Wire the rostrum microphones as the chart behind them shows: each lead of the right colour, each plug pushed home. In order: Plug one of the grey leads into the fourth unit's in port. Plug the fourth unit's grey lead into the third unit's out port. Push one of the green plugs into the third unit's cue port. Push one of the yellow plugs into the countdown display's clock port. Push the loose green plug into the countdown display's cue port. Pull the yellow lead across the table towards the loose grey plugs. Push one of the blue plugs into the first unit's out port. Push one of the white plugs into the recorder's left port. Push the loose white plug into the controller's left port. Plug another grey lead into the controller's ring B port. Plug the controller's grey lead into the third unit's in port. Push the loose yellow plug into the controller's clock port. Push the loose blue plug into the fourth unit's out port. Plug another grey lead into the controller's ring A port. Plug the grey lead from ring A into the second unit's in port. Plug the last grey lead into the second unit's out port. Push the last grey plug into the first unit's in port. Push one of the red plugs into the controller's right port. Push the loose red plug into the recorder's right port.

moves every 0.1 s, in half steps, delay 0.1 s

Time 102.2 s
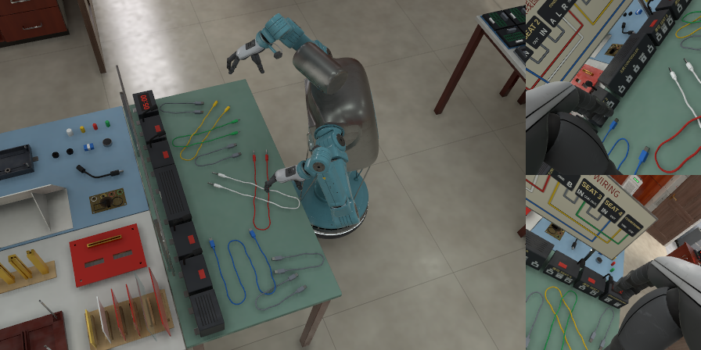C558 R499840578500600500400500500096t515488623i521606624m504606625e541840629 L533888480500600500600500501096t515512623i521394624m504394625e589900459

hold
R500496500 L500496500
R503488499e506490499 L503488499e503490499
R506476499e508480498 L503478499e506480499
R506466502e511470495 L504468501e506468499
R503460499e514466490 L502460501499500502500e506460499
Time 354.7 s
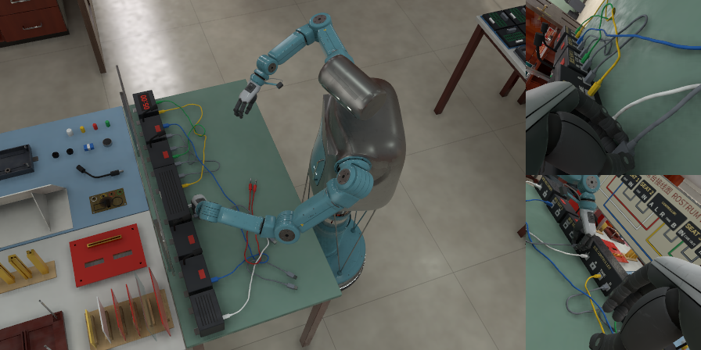C558 R497908582480596478436471429027t516526624i521568625m504568625e577852651 L452943483482598497537504407011t516468624i522443626m505442625e535897445

L492502497499500504500
hold
Lt503478492i498515494m500506497
Lt503476491i498517493m500507497
Lt503474490i498518492m500508497
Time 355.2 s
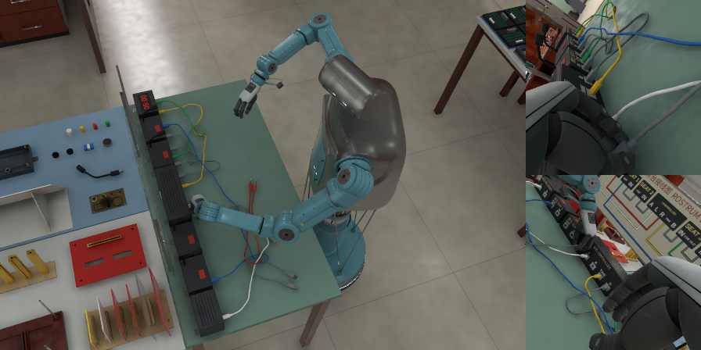C558 R497908582480596478436471429027t516526624i521568625m504568625e577852652 L451944483480598497537504407011t516468624i521443626m505442624e535897445

L498500496499500502500t503473490i499519492
L493498493497498505500t503473489m500508496
L489498488496498509500
L486500488496500509500
L483500486497500508500
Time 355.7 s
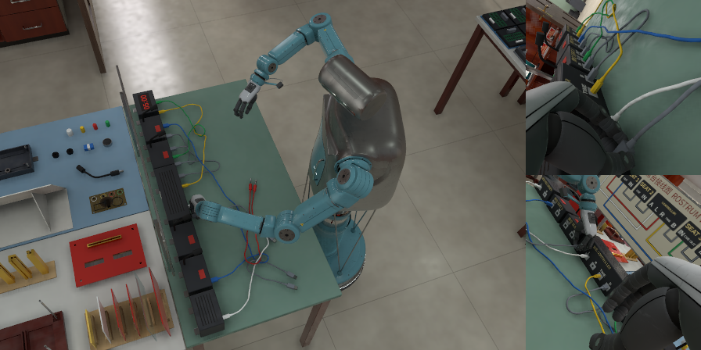C558 R497908582480596478436470429027t516526624i521568625m504568625e577852652 L450943482477597495537504407010t516467624i521443626m504442625e536898444

L479498485
L477498484
Lt501474490i498520491
hold
hold
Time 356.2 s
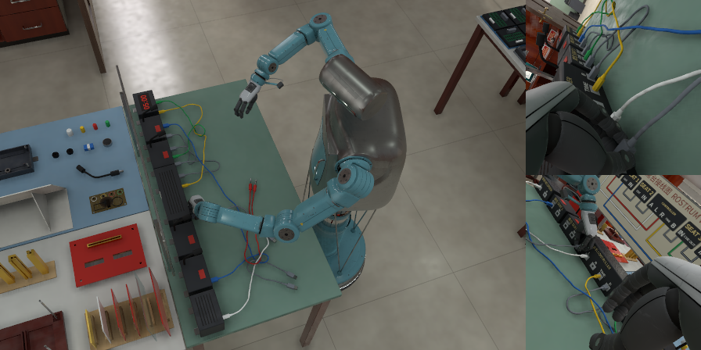C558 R498908582480596478436470429027t516526624i521568625m504568625e577852652 L449943482475597495536504407010t518467624i517443626m504442624e535897445

L493500493499498502500t500486496i504511497m500504499
L499500497500500500500t500499500i503500500m500500501
L500500500t500501500i502499500m500499500
L503496499500498500500t500501500i500498500m500498500
L515466496500488500500t500501500i500498500m500497500
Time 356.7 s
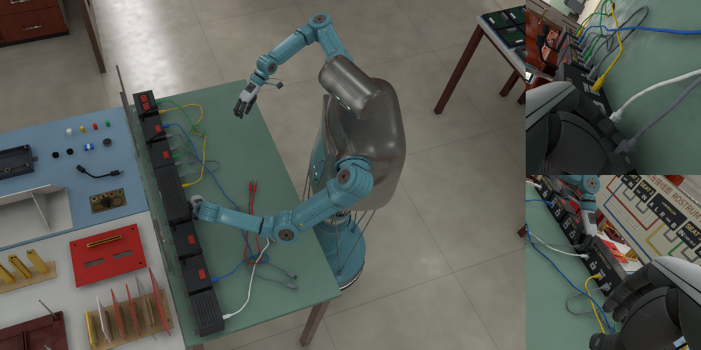C558 R497908582480596478436471429027t516526624i521568625m504568625e577852651 L449943482475597495535504407014t518470625i519441626m504441625e535898444

L528438490501476498500t500502500i500498500m500497500
L537442482502460497500t499506500i501491499m500493500
L537464474501448496500t498501500i502496499m500498500
L534482468501442496500t498502499i502495499m500496500e549532502
L534494465502442497500t499501500e548532511
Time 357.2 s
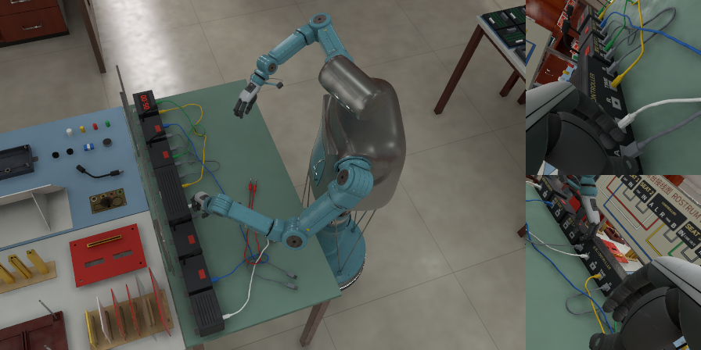C558 R497908582480596478436470429027t516526624i521568625m504568625e577852651 L457932477480597488564504423023t516473625i520434625m504435625e546905441

L539500464502442497500t499501500
L547500467502442497500
L557500466504440498500e553526507
L566500467504440498500e556522499
L577502468502442497500e561520503
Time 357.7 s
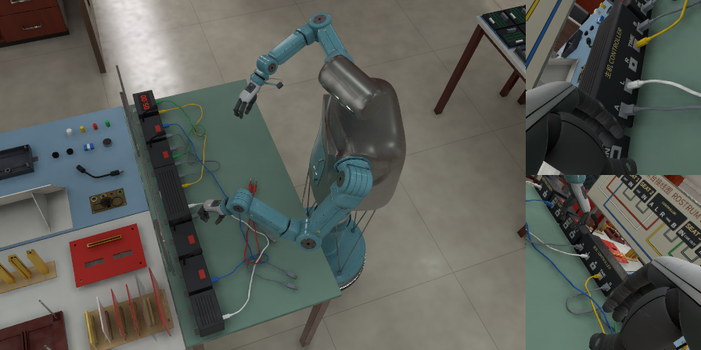C558 R497908582480596478436471429027t516526624i521568625m504568625e577852651 L470931468490598484594504467026t515474624i521433625m504433625e561912443

L585502468502442497500e562516494
L594502469504442498500e569516498
L598502470504442498500e571514502
L600504471504442498500e568508500
L595504470504442498500e566506506
